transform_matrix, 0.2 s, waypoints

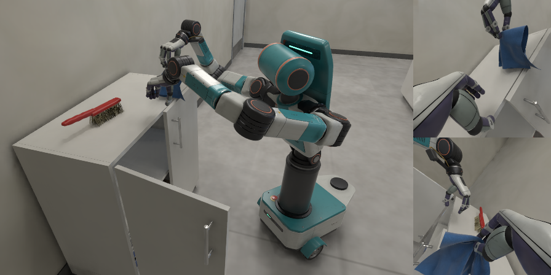R 503 -430 948, 34 13 -93, 87 34 36, 0, tips 18 37 123, 21 53 121, 4 50 120, -12 52 118, -26 54 107. L 605 -258 884, 7 -19 -98, -35 91 -21, 50, tips 15 -15 122, 21 -80 123, 4 -80 123, -13 -80 120, -28 -82 106. Camera 910 729 1350, -39 -75 -54, -89 46 0
right matrix: -0.366 0.867 0.337 0.503 0.931 0.341 0.132 -0.430 -0.001 0.362 -0.932 0.948; gripper: 0.000; thumb: 0.018 0.037 0.123; index: 0.021 0.053 0.121; middle: 0.004 0.050 0.120; ring: -0.012 0.052 0.118; little: -0.026 0.054 0.107
left matrix: -0.934 -0.350 0.075 0.605 -0.358 0.914 -0.193 -0.258 -0.001 -0.207 -0.978 0.884; gripper: 0.050; thumb: 0.015 -0.015 0.122; index: 0.021 -0.080 0.123; middle: 0.004 -0.080 0.123; ring: -0.013 -0.080 0.120; little: -0.028 -0.082 0.106

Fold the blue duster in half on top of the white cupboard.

right matrix: -0.220 0.910 0.351 0.499 0.975 0.206 0.079 -0.417 0.000 0.360 -0.933 0.953; thumb: 0.018 0.040 0.122; index: 0.021 0.052 0.120; middle: 0.004 0.050 0.119; ring: -0.012 0.053 0.118
left matrix: -0.933 -0.351 0.075 0.605 -0.359 0.913 -0.193 -0.258 -0.001 -0.207 -0.978 0.884; thumb: 0.015 -0.015 0.123; index: 0.021 -0.080 0.124; ring: -0.012 -0.079 0.120; little: -0.028 -0.082 0.107
